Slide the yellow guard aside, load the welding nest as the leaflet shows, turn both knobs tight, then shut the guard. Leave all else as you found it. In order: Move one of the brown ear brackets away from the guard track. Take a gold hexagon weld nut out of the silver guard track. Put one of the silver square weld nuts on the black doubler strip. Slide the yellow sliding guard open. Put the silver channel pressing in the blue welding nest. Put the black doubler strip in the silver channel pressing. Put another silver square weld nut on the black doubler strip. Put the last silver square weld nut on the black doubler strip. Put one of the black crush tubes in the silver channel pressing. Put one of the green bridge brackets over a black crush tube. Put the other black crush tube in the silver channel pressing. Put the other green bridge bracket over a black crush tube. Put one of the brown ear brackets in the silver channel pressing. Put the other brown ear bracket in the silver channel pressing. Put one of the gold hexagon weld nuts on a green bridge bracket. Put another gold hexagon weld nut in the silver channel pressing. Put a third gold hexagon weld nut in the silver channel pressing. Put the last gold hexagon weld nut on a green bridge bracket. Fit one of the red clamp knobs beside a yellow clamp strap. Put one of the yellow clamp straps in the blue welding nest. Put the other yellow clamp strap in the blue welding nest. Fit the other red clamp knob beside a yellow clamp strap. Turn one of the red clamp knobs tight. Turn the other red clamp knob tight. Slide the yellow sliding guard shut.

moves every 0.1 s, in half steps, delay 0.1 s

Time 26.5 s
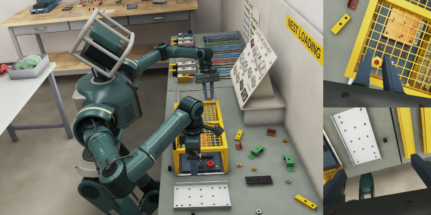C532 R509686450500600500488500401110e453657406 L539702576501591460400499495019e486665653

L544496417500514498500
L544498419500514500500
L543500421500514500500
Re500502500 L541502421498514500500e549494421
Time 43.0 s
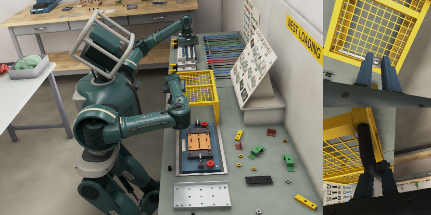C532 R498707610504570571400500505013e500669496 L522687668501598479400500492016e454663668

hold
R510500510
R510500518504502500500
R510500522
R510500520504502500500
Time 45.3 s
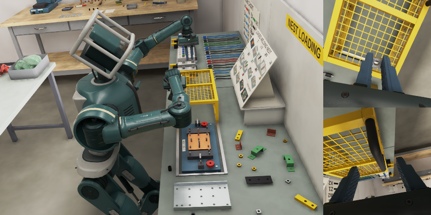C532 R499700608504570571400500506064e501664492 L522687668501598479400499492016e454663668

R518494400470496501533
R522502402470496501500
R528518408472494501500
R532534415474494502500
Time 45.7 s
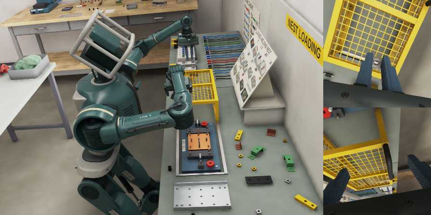C532 R503697586502583555400500504104e502658481 L522687668501598479400499492016e454663668

R536544417474494502500
R538544417476492500500
R540544417476492500500
R538542419478494500500
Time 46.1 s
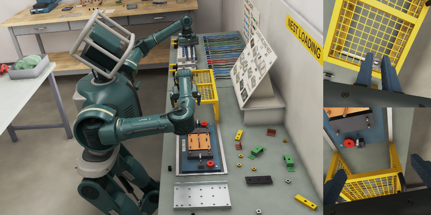C532 R509703571500591541400500500110e502659472 L522687668501598479400499492016e454663668

R529532433482496502500
R521522452486496500500
R512512474492498500500
hold
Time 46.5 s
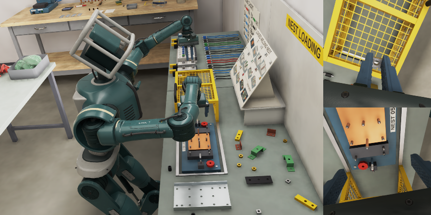C532 R516711555498596527400500495110e501660466 L522687668501598479400499492016e454663668

hold
hold
R498502498498492498500
R498502494496484496500
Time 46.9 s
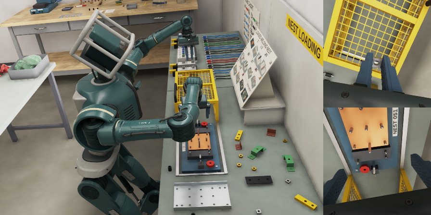C532 R517712554498597526400500495110e501660466 L522687668501598479400499492016e454663668

R494502488494476496500
R492502484494470494500
R492504482494466494500
R492504482492466494500
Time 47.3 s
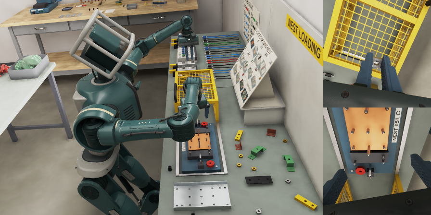C532 R516712552498597523402502482110e501659466 L522687668501598479400499492016e454663668

R490502482492466494500
R490502484492466494500
R492502482494466494500
R492504482492464494500
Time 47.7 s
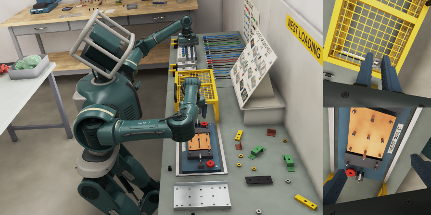C532 R514713548497599517411505455110e501659465 L522687668501598479400499492016e454663668

R492504482492464494500
R490504484492466494500
R492504484494466494500
R492504484494466494500
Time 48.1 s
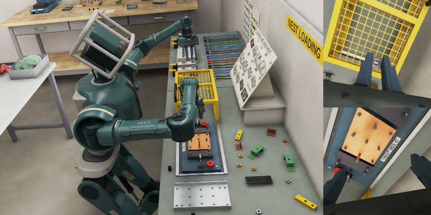C532 R513714544498599511425506434110e500658464 L522687668501598479400499492016e454663668

R492504484492466494500
R492504484492466494500
R492504484492466494500
R492502482494466494500
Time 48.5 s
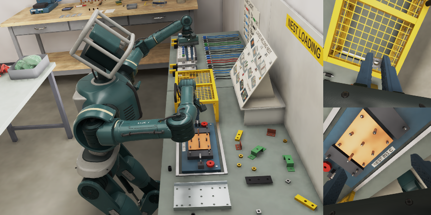C532 R511714541501600507442506419110e500658463 L522687668501598479400499492016e454663668

R492502482494466494500e498488494
R494502482492466494500
R494504484492466494500
R492504484494466494500
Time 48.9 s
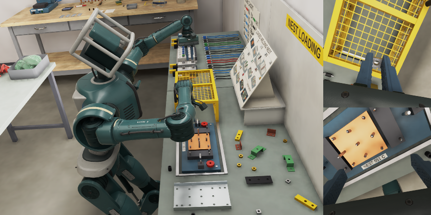C532 R510715537504600503464504407110e500656461 L522687668501598479400499492016e453662668

R494502488494472494500
R494502490496480496500
R496502496498490498500
hold
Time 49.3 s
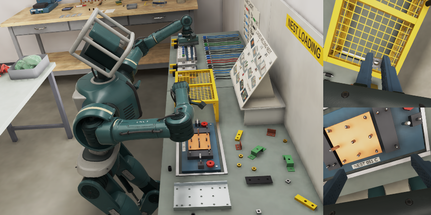C532 R508715534508600499487500401110e499655460 L522687668501598479400499492016e453662668

R500500500
hold
R500500498500500500494
R502502486500500502500
R505506472500498502483
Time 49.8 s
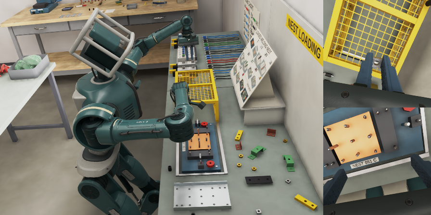C532 R508716534509600499488500401105e499655460 L522687668501598479400499492016e453662668

R507510454500498502500
R507514442500498504485
R509514436500498504500
R509514436500496504485
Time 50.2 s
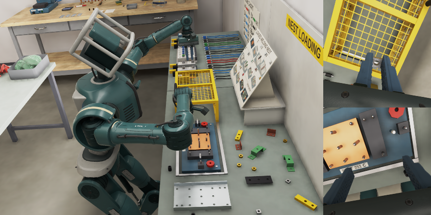C532 R510718524506600499490500401080e497657451 L522687668501598479400499492016e453662668

R509512436500496504500
R509510438500498504486
R509512438500498504500
R509514436500498504485
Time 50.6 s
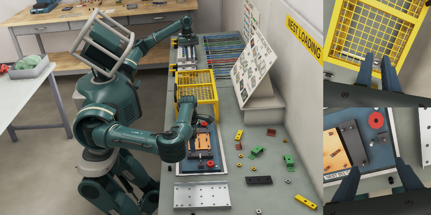C532 R512720511504600500492500400058e492659440 L522687668501598479400499492016e453662668

R509516436500496504500
R509518438500496504487
R509526442
R507534446498500502494
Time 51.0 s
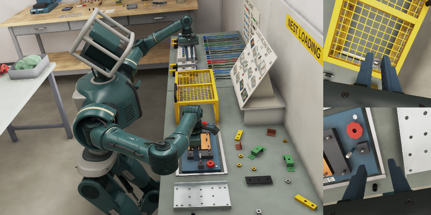C532 R513723499501600500494500400037e485661430 L522687668501598479400499492016e453662668

R507542452
R505546456500500500493
R505548458
R505552462
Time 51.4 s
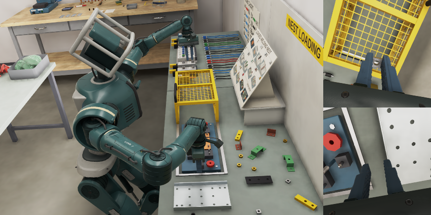C532 R515733488500600500494500400024e480665424 L522687668501598479400499492016e453662668

R504558474e492518494
R502560488
R500550498
R498536500
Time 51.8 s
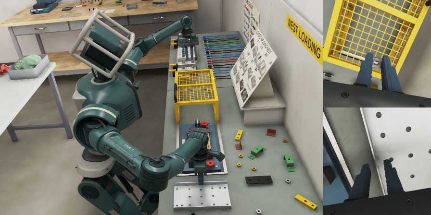C532 R516745483500600500494500400024e477669421 L522687668501598479400499492016e454663668

R500520500
R500508502
hold
hold
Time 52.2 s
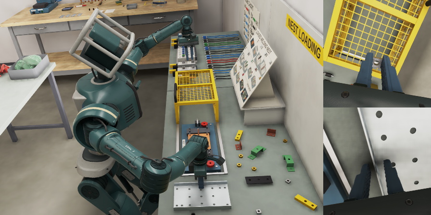C532 R516748483501600500494500400024e478672422 L522687668501598479400499492016e454663668

R500498500500500500476
hold
R500500500
hold
hold
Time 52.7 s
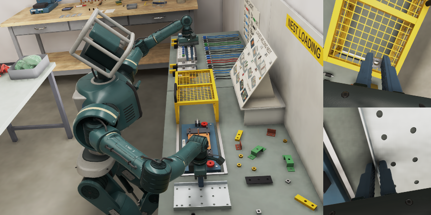C532 R516748483501600500494500400005e478672422 L522687668501598479400499492016e454663668

hold
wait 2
R500488500
R500476500
R502458500
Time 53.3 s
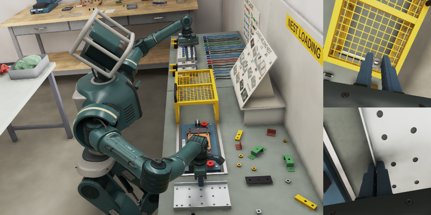C532 R516748483501600500495500400003e478672422 L522687668501598479400499492016e454663668

R502444500
R502432500
R500434502
R498448502 L500500500
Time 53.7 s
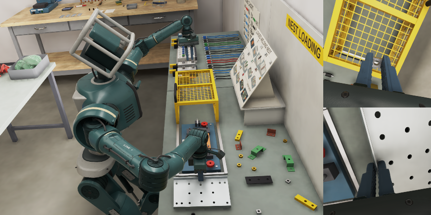C532 R516738483500600501494501400007e476668421 L523687668501598479400499492016e454663668

R498464500
R500478500
hold
hold
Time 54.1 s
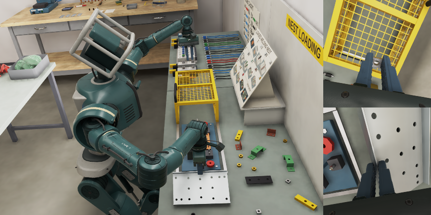C532 R516731484501600501494501400007e476664420 L523687668501598479400499492016e454663668

hold
R500500498
R500506498
R500516498
R498522498
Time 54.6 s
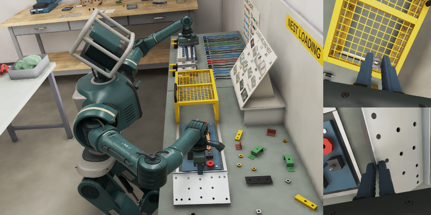C532 R516731484501600501494501400007e476665420 L523687668501598479400499492016e454663668

R498524498
R500524498498500502500
R500524498
R498524498
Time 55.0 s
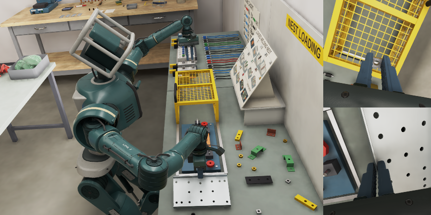C532 R516736483501600500494501400005e476667420 L523687668501598479400499492016e454663668

R496524500498500500500
R498524502
R500524502e506506506
R500522500
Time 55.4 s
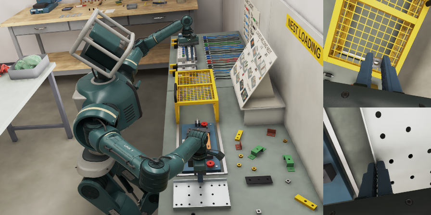C532 R515743483500600500495500400003e477670421 L523687668501598479400499492016e454663668

R500518498
R500512498
R500508498
hold
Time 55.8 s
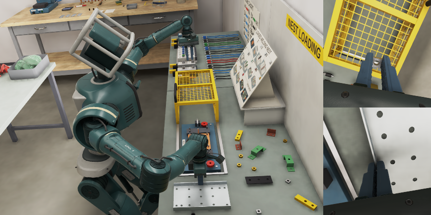C532 R515746483500600500494500400003e478671422 L522687668501598479400499492016e454662668

hold
R502506498500500500514
R502502498500500500513
R500500500
R498496502
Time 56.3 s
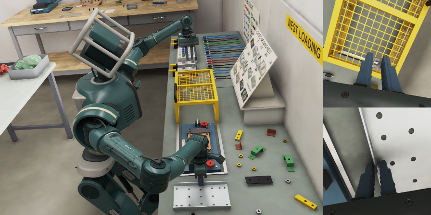C532 R516747483500600500494500400015e478671422 L523687668501598479400499492016e454663668

hold
hold
hold
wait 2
R500490500500500500506
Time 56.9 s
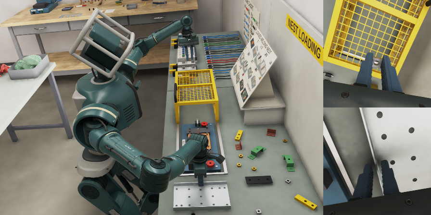C532 R516746483500600500494500400016e478671422 L523687668501598479400499492016e454662668

R500480498500500500520
R500472492
R498472486500500500525
R496480474
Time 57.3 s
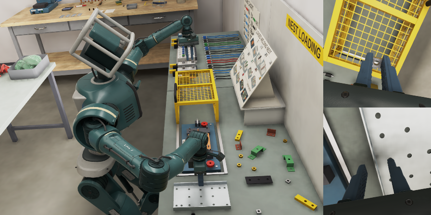C532 R516742482500600500494500400040e477670421 L523687668501598479400499492016e454662668

R495490462500500500527
R495496454
R497500452500500500526
R497504456
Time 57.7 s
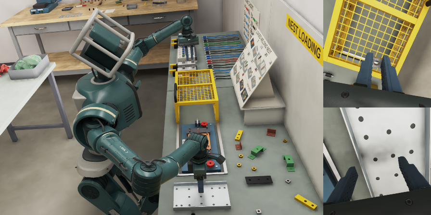C532 R515740474501600500494500400075e472668416 L523687668501598479400499492016e454662668

R497510462
R498524476
R498536488
R498536498
